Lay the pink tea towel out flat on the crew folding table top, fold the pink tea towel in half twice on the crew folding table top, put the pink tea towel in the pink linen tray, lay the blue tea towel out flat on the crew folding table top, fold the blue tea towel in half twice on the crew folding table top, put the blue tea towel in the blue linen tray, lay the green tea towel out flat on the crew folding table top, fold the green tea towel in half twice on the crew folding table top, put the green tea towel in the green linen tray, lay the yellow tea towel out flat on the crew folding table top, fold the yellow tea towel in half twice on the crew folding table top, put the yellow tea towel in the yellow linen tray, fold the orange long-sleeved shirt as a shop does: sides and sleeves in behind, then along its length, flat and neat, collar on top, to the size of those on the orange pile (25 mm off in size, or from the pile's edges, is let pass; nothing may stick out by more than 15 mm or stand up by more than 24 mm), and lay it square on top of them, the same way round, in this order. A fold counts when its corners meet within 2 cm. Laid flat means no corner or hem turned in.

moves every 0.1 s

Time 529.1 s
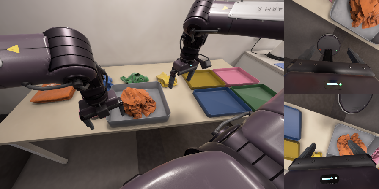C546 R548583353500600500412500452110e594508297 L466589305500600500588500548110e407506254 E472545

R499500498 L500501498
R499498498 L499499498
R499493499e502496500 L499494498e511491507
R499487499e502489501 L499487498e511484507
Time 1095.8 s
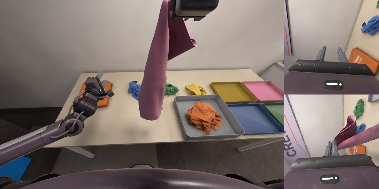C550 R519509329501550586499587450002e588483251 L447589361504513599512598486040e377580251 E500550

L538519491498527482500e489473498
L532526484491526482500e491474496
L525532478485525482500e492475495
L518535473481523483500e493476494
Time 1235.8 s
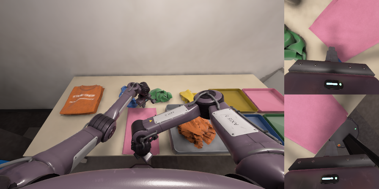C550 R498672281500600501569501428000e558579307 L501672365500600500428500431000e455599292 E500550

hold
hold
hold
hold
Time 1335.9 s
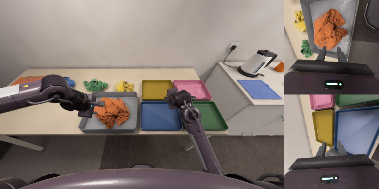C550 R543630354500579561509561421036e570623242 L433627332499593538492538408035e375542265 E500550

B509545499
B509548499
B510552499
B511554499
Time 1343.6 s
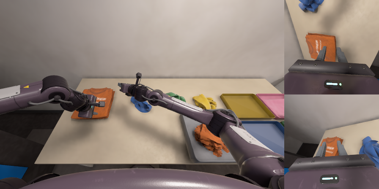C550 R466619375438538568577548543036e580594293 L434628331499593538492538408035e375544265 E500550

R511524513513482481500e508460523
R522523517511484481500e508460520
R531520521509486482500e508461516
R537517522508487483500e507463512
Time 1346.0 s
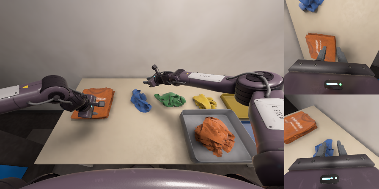C550 R506631398442560555562488578036e589556305 L433628331499593538492538408035e375543265 E500550

L501502499
R501505498e498505501 L501506499e501503502
R501513499e498512501 L500512499e501510502
R501520499e498519501 L500519499e501517502
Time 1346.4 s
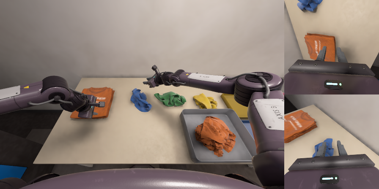C550 R506632398442560555562488578036e588556305 L433628331499593538492538408035e375542265 E500550

R501524499e497522501 L501525499e502520503
R501527499e497524501 L501528499e501521503
R501524499e497522501 L501524499e501520502
R501518499500500500500e498518501 L501518499e501518501
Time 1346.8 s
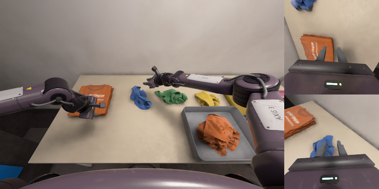C550 R506634398442560555562488578036e588557305 L433630331499593538492538408035e375543265 E500550

R501518499e498518501 L500519499e501518501
R500521498e498520501 L500521499e501519502
R500521499e498520501 L501520499e501520502
R501522499e498521501 L501522499e501521502
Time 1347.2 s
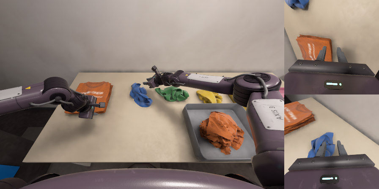C550 R506633398442560555562488578036e588556305 L433630331499593538492538408035e375543265 E500550

R501520499e499520501 L501521499e501519502
R501515499e500517500 L500515499e501518501
R501507499e500509500 L501507499e501511501
hold
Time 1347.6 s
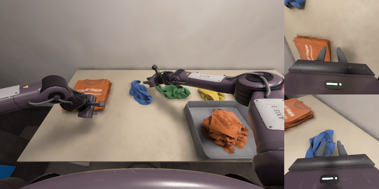C550 R506631398442560555562488578036e589557305 L433628331500593538492538408035e375543265 E500550

hold
hold
L500502499
hold
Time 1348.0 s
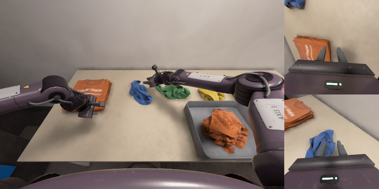C550 R506632398442560555562488578036e588557305 L433628331499593538492538408035e375544265 E500550

R500502499500499501500
R498503500501498502495
R495505503502496505500
R492508505503494508490
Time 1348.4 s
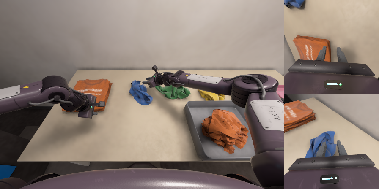C550 R505633399436556553559490580036e587559305 L433628331499593538492538408035e375544265 E500550

R491511506503493510500
R490510506503493510500
R491509505503495508500
R490507504502497505500
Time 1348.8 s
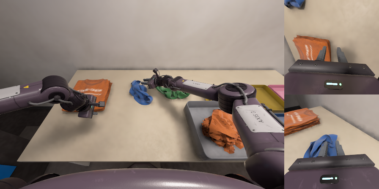C550 R500637402425545549552494585026e582569305 L433628331499593538492538408035e375544265 E500550

R490506505
R491506506
R492505506500500500500
R492505504
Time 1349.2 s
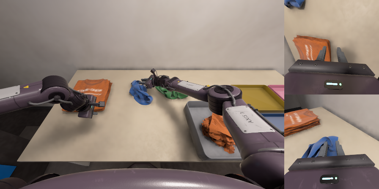C550 R496640405424544548552495585026e575573307 L433628331499593538492538408035e375544265 E500550

R492505504
R493505504
R495504503
R497503501
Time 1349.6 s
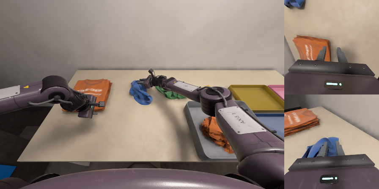C550 R493642407425544548552495585026e568575307 L433628331499593538492538408035e375544265 E500550

R499501500
hold
hold
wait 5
R500499499500500500503
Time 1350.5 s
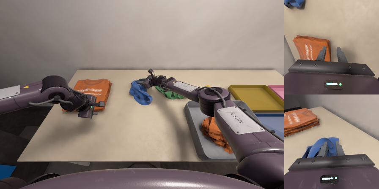C550 R493642407425544549552495585026e567575307 L433628331499593538492538408035e375544265 E500550

R499499500500500500496
R497499501
R496500501
R497500500
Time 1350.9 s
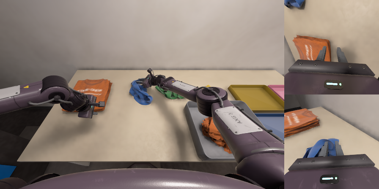C550 R491641408425544548552495585022e565576307 L433628331499593538492538408035e375544265 E500550

hold
hold
R502500499501500500490
R501500499501500500490
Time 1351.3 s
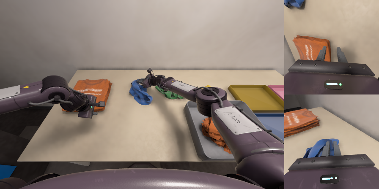C550 R491641408425544549552494585012e565576307 L433628331499593538492538408035e375544265 E500550

R501500499500500500494
R501500498500500500494
R501500498500500500495
hold
hold
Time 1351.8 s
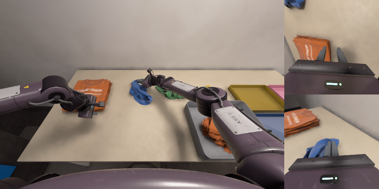C550 R491641408425544549552494585003e565576307 L433628331499593538492538408035e375544265 E500550

hold
hold
hold
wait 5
R501498499 L501499499
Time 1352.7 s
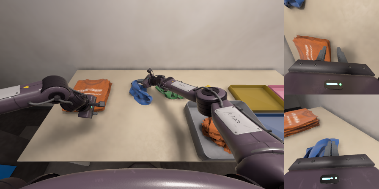C550 R491641408425544549552494585002e565576307 L433628331499593538492538408035e375544265 E500550

R501493499e496493500 L501493499e501491502
R501485499e496485500 L501486499e501483502
R501479498e497479500 L501480499e501478502
R501475498e500475501 L500475498e501476501
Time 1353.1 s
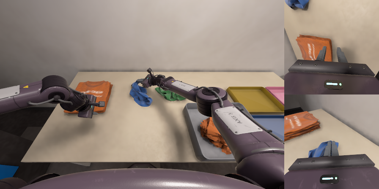C550 R491641408425544549552494585002e565576307 L433628331499593538492538408035e375544265 E500550

R501474498e501475502 L501474499e501476501
R501477498e499478501 L501478499e501478502
R501479498e497479500 L501480499e501478502
R501480498e496479500 L500480499e501477502
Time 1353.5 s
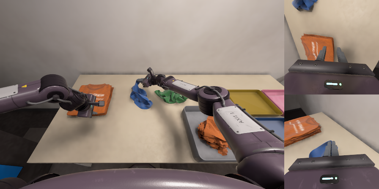C550 R491640408425544549552494585002e566576307 L433627331500593538492538408035e375545264 E500550

R501478499e496478501 L501478499e501476502
R501478499e496478501 L501479499e501477503
R501479498e496479501 L501480499e501477503
R501484498e493482500 L501484499e501478503
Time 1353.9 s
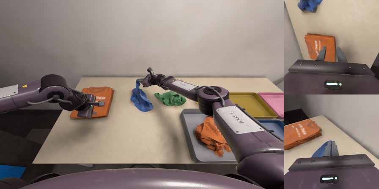C550 R491640408425544549552494585002e566575307 L433627331499593538492538408035e375543264 E500550

R501490498e492488499 L501490499e501483503
Re494496500
hold
hold
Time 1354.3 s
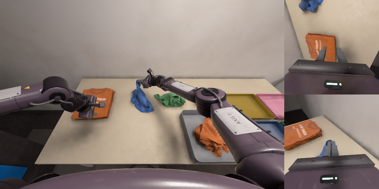C550 R491642408425544549552494585002e565577307 L433629331499593538492538408035e375544265 E500550

hold
hold
hold
hold
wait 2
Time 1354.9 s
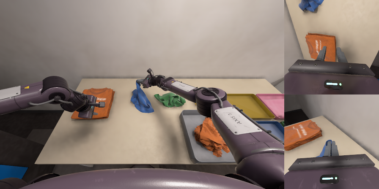C550 R491642408425544549552494585002e565576307 L433629331499593538492538408035e375544265 E500550

R502496497 L501500499500500498500
R504491494500501500500 L501499498499500495500
R507481490499502500500 L502498498498500491500
R508473486498502500500 L503497498497500487500
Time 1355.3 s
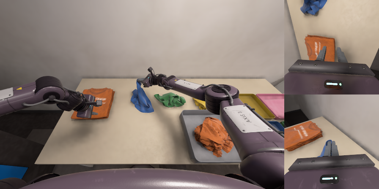C550 R493636405426545550554495584002e572572307 L434628331509593536496536407035e373545260 E500550

R510468485498502500500 L503497498496500485500
R510467484499503500500 L503496498496500484500
R510467484498503500500e527473495 L504496498496500483500
R510467484498503500500e524473494 L504496499496500483500
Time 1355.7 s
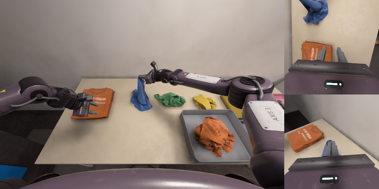C550 R497621399428546552557497582002e586561305 L435626331532590530504530405035e371548251 E500550

R511466484498503500500 L503495499496500483500
R511467483498503500500 L503495498496500483500
R510466484498503500500 L504495498496500483500
R510467485498503500500 L504495499496500484500
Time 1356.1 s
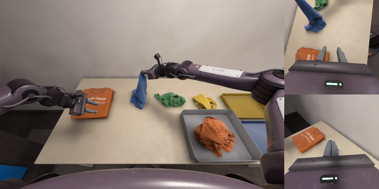C550 R501605393431548554561499579002e597550301 L436623331554581525511522403035e370550246 E500550

R511466485498503500500 L503495499496500484500
R511465484 L503495498496500484503
R511464482499501500500 L504496498498500485500
R511462480 L506499498499501486505
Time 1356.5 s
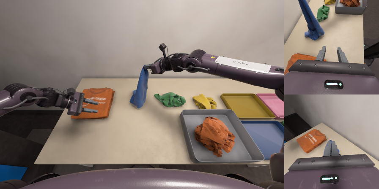C550 R506590385433549555564500577002e605543295 L437621330571567521515515402040e370551244 E500550

R511462479e513480485 L507500498499501487500
R509462479500499500500 L508502498500501488503
R509461480500498500500 L508502498500501488500
R511462480 L508502498500500488503
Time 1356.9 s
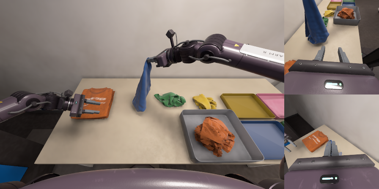C550 R509573377432549554562500578002e611536287 L440621330583553519516511402046e370552245 E500550

R512462479500499500500 L508502498500500488500
R511461479500498500500 L508503499500501487500
R511460479 L508502499500501487500
R511461478499499500500 L507502499500500488505
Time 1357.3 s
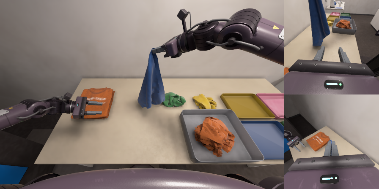C550 R514557369431549553561500579002e616532280 L443622330591538518516508402046e370553248 E500550

R511461477e506486485 L506502498500500488500
R511461478500499500500e505486486 L507501498500501488503
R510461478500498500500e503488488 L507501498500501488500
R510462479500498500500e502489489 L507501498500501488500
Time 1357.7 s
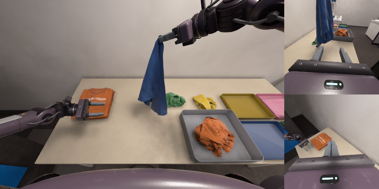C550 R518538359430549552559500580002e619527272 L446623330597519517516504401054e371556254 E500550

R510463480 L506501498500501488500
R510463479500499500500 L507501499500500488505
R509464479 L506502498500500488500
R509467480500499500500 L505501497500501489500
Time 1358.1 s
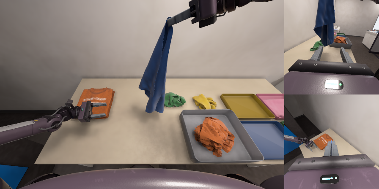C550 R522522350429549551558500581002e620524268 L448624329599501515515501401059e373563258 E500550

R507477485 L504501498500500492500
R504486492500499500500 L503501499500500495500
R501494497
hold
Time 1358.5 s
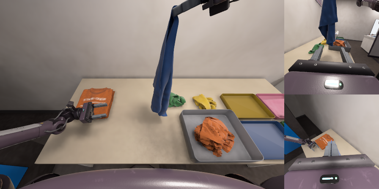C550 R524517348429549550557500582002e620522266 L449624329599495515515500401059e375568260 E500550

hold
hold
hold
R501500498
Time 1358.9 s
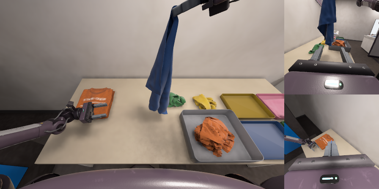C550 R524517348429549550557500582002e620522266 L449624329599495515515500401059e375568260 E500550

hold
L501502499
hold
L500501499
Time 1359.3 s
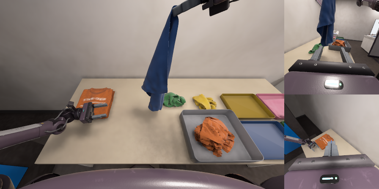C550 R524517348429549550557500582002e620522266 L449624329599495515515500401059e375568260 E500550

hold
hold
hold
hold
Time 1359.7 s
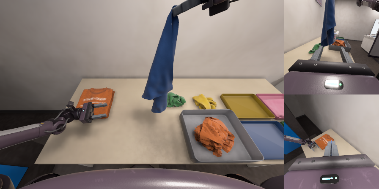C550 R524516348429549550557500582002e620522266 L449624329599495515515500401059e375568260 E500550

hold
hold
hold
hold
